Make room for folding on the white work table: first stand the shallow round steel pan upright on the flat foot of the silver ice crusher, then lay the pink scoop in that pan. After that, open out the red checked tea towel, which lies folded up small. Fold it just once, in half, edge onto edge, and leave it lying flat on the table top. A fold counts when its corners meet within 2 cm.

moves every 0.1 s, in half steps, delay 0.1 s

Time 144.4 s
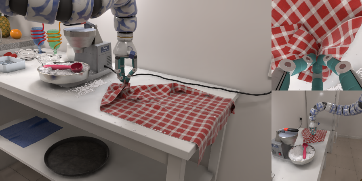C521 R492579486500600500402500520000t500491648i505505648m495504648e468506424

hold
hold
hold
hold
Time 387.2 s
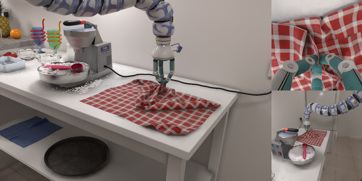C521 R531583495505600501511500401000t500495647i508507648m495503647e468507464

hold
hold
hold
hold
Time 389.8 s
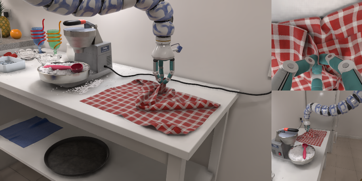C521 R531583495505600501511500401000t500495647i508507648m495503647e468507464

hold
hold
hold
R482482498500500494500
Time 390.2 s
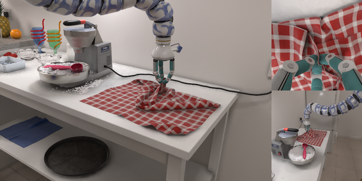C521 R531583495505600501511500401000t500495647i508507648m495504647e468507464

R464468493502498487500
R444454490502496480500e385514529
R431450484501496478500i460474458e369512531
R426448481500496477500
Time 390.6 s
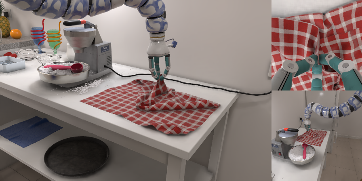C521 R525577494514599503513501401000t500495647i508507648m495504647e453509468

R414456479499496473500
R406460478500496468500
R394472475498494465500
R391480472498494463500
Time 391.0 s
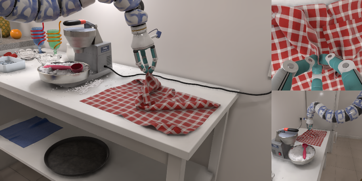C521 R511570491530595505516500401000t500496647i508507648m495504647e427513470

R386492472497492461500
R384500470494492460500
R389508473494492458500
R393520473493490460500
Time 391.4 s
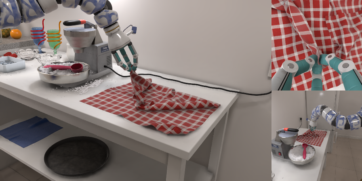C521 R494569487549587506520496402000t500496647i507508648m495504647e397519462

R400526475493490460500
R405534476491490463500
R410538478489490463500
R411544480489490463500
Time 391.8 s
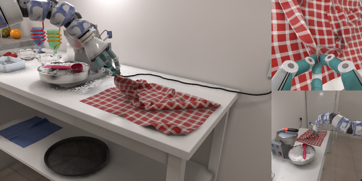C521 R479574483566575506524487404000t500496647i504508647m494503647e373525449

R420544483490492465500i464473460
R427544485492492471500
R435542491493494475500t500533474i470475465
R440544491492494477500t500530476i475475468
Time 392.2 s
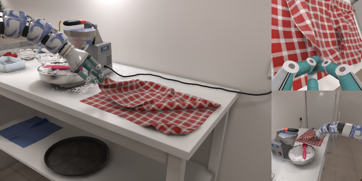C521 R468581480578563505524478406017t500511638i479505632m502484637e360531436

R444544490492496477500t500515487i493479485m528498476
R444546490492496477500t500512490i497480490m524501481
R449544492493496479500t500511490i497479489m526500479
R453540493493498481500t500509492i497479489m529499476
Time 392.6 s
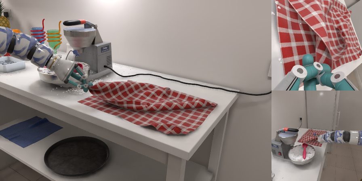C521 R459588479585552505523470407026t500518634i474505629m503482637e357539425

R466532493495498487500i497479488
R480516496
hold
Ri498480489
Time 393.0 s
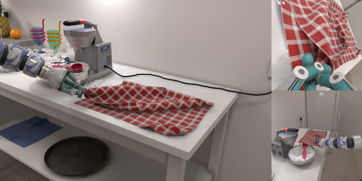C521 R455591478588547504522467408028t500519634i473503628m504481636e357543421

hold
hold
hold
hold
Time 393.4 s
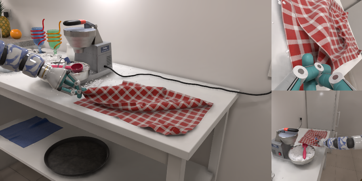C521 R455591478588547504522467408028t500519634i473503628m505481635e357542421

R500500500
R500502500
hold
hold
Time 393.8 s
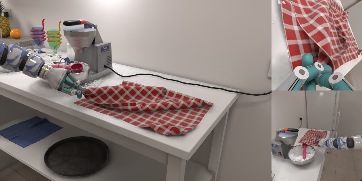C521 R455592478588547504522467408029t500520633i473503628m504481635e357543421

hold
hold
Rt500507493
hold
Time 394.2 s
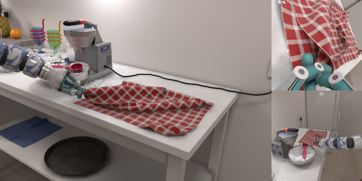C521 R455592478588547504522467408029t500519634i473503628m505481635e357543421

hold
Rm527501478
hold
hold
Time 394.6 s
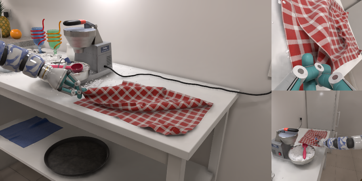C521 R455592478588547504522467408029t500519634i473502628m505480635e357543421

hold
hold
hold
hold
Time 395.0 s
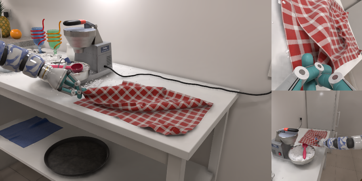C521 R455592478588547504522467408029t500520633i473502628m505480635e357543421

hold
hold
hold
hold
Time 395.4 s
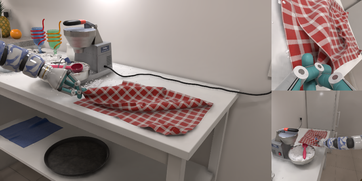C521 R455592478588547504522467408029t500519634i473502628m505480635e357543421

hold
hold
hold
hold
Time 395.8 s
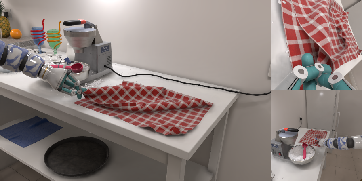C521 R455592478588547504522467408030t500520633i473502628m505480635e357543421

hold
Rt500506494
hold
hold
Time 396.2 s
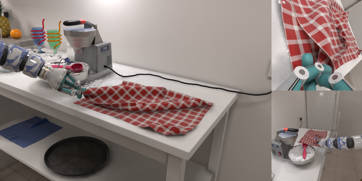C521 R455592478588547504522467408030t500520634i473502628m505480635e357543421

hold
hold
Rt500507493
hold
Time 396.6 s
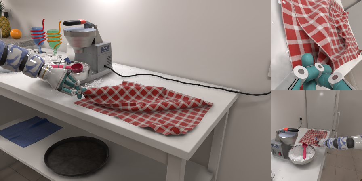C521 R455592478588547504522467408029t500519634i473502628m505480635e357543421

hold
hold
hold
hold
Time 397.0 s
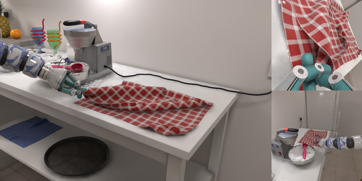C521 R455592478588547504522467408029t500519634i472502628m505480635e357543421

hold
hold
hold
hold
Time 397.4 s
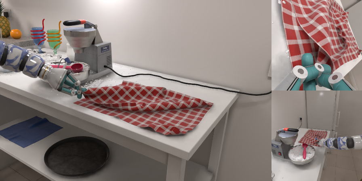C521 R455592478588547504522467408029t500519634i472502628m505480635e357543421

hold
hold
hold
hold
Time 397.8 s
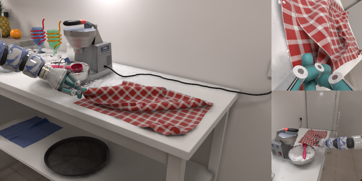C521 R455592478588547504522467408029t500519634i472502628m505480635e357543421

hold
hold
hold
hold
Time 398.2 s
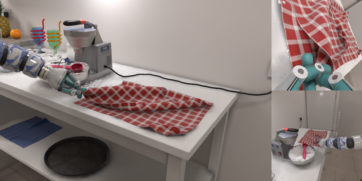C521 R455592478588547504522467408029t500519634i472502628m505480635e357543421

hold
hold
hold
hold
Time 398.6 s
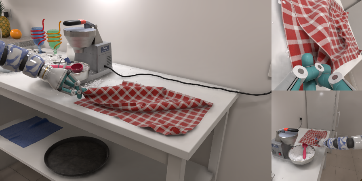C521 R455592478588547504522467408029t500519634i472502628m505480635e357543421

hold
hold
hold
hold
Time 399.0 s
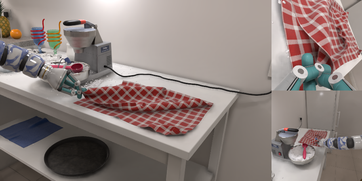C521 R455592478588547504522467408029t500519634i472502628m505480635e357543421

hold
hold
hold
hold
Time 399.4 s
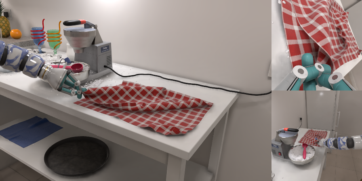C521 R455592478588547504522467408029t500519634i472502628m505480635e357543421

hold
hold
hold
hold
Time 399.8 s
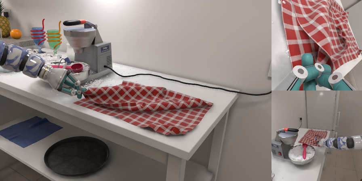C521 R455592478588547504522467408029t500519634i472502628m505480635e357543421

hold
hold
hold
hold
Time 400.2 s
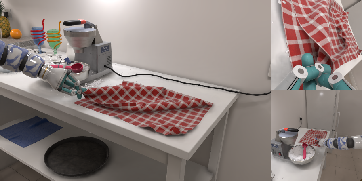C521 R455592478588547504522467408029t500519634i472502628m505480635e357543421

hold
hold
hold
hold
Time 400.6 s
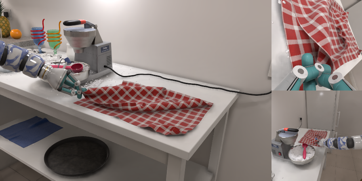C521 R455592478588547504522467408029t500519634i472502628m505480635e357543421

hold
hold
hold
hold
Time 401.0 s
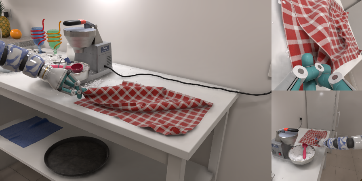C521 R455592478588547504522467408029t500519634i472502628m505480635e357543421

hold
hold
hold
hold
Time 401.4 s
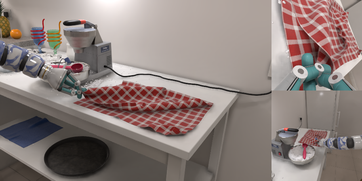C521 R455592478588547504522467408029t500519634i472502628m505480635e357543421

hold
hold
hold
hold
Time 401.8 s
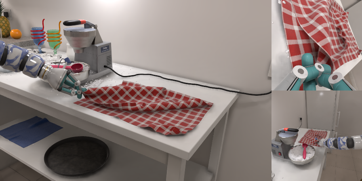C521 R455592478588547504522467408029t500519634i472502628m505480635e357543421

hold
hold
hold
Re514508491
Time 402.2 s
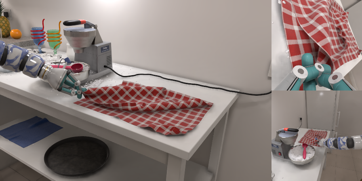C521 R455592478588547504522467408029t500519634i472502628m505480635e357543421

Re524514483
Re530518477
Re533516478
Re535516479
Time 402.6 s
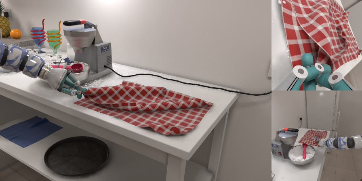C521 R455592478588547505522467408029t500519634i472502628m505480635e361545418

Re536516481
Re538516482
Re539514484
Ri499481490e539512484
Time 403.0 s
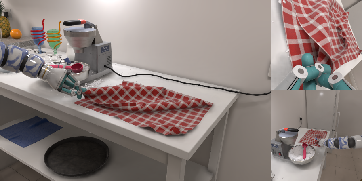C521 R455592478588547505522467408029t500519634i472502628m505480635e367547414

Re540512486
R496498501498500501500e534508488
R494498502494496502500
R494500500491492503500
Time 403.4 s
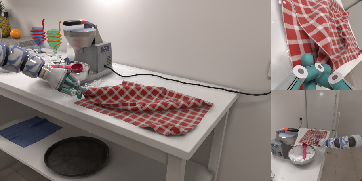C521 R455592478588548505523467408029t500519634i472502628m505480635e373549412

R492502501487488505500t500508492
R489502499487486505500
R489502499485486505500
R489502499487486505500
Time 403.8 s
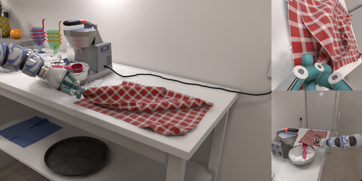C521 R454592478586551508531460414030t500520633i472502628m505480635e373548410

R492502501487488506500t500506494
R490500501487488506500
R492500501487488506500
R490500501487486505500
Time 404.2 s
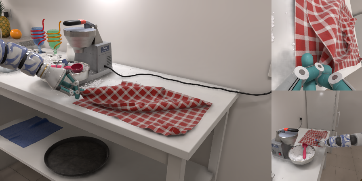C521 R452593478583554510538456419030t500520633i472502628m505480635e373548408

R492500501487486505500
R490500501487486505500
R490502501487486506500
R490502501486486507500t500507493
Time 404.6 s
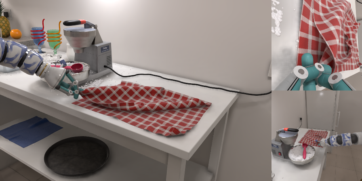C521 R451593478581558512546452425029t500519634i472502628m505480635e374547407

R490502501486486507500
R490502501487488505500
R492502501487488505500
R492502501487488505500
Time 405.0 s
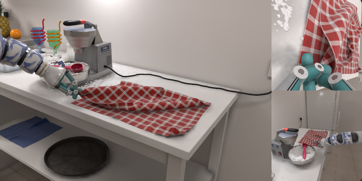C521 R450594478578561513553448433030t500520633i472502628m505480635e374546406

R492500501487488506500
R492500501489490506500
hold
hold
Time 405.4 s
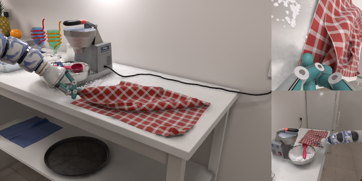C521 R449594478575565514558446439030t500520633i472502628m505480635e376546405

hold
hold
Rt500506494i498483490m526500479
Rt500501498i503486496m520503486
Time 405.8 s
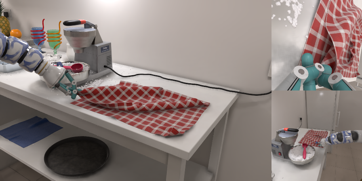C521 R449594478575565514558445440030t500520634i472502628m505480635e376546405

Rt500482507i520496509m502513501
Rt500469511i538507517m482524510
Rt500461515i539510518m478528512
Rt500461513i546512518m482529511
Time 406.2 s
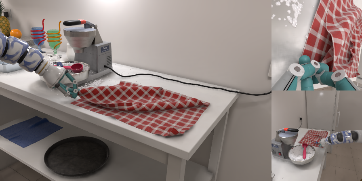C521 R449594478575565514558445440007t500489646i499508641m486498645e376546405

Rt500471504i542513512m494518504
Rt500491501i517502504m498508501
Rt500504498i501497500
Rt500507499i493495499
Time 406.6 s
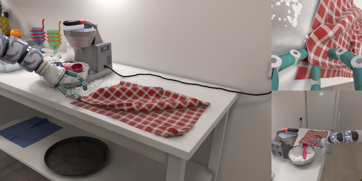C521 R449594478575565514558445440032t500475647i524513647m483509647e376546405

Ri494497499
Rt500502500
hold
hold
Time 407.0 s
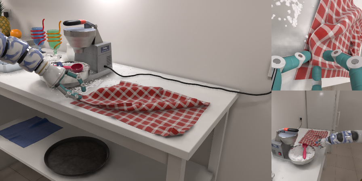C521 R449594478575565514558445440025t500480646i518510646m483510647e376546405

hold
hold
hold
hold
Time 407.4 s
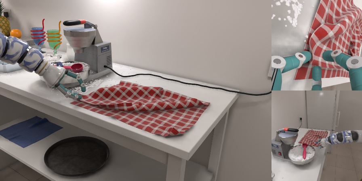C521 R449594478575565514558445440024t500480646i518510646m483510647e376546405

hold
hold
hold
hold
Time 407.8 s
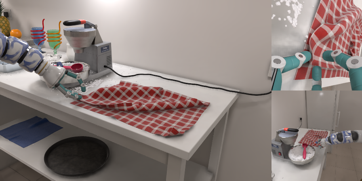C521 R449594478575565514558445440024t500480646i518510646m483510647e376546405

hold
hold
hold
hold
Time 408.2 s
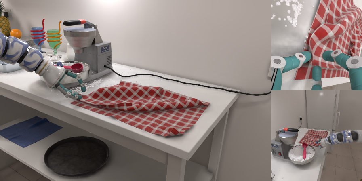C521 R449594478575565514558445440024t500480646i518510646m483510647e376546405

hold
hold
hold
hold
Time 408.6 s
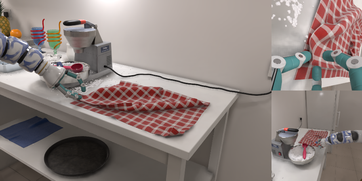C521 R449594478575565514558445440024t500480646i518510646m483510647e376546405

hold
hold
hold
hold
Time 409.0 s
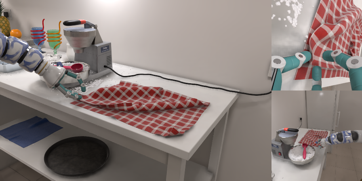C521 R449594478575565514558445440024t500480646i518510646m483510647e376546405

hold
hold
hold
hold
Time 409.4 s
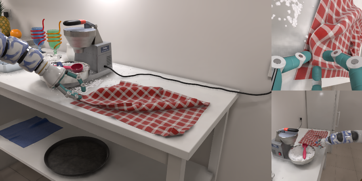C521 R449594478575565514558445440024t500480646i518510646m483510647e376546405

hold
hold
hold
hold
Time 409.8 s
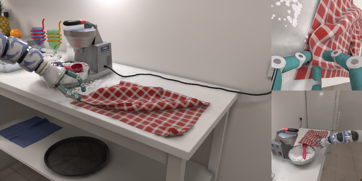C521 R449594478575565514558445440024t500480646i518510646m483510647e376546405

hold
hold
hold
hold
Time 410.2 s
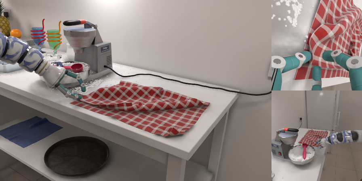C521 R449594478575565514558445440024t500480646i518510646m483510647e376546405

hold
hold
hold
hold
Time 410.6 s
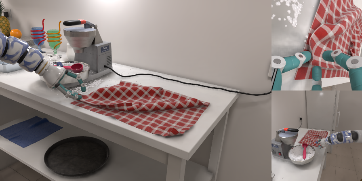C521 R449594478575565514558445440024t500480646i518510646m483510647e376546405

hold
hold
hold
R491484499502502506500t500495500i504503500m496502500
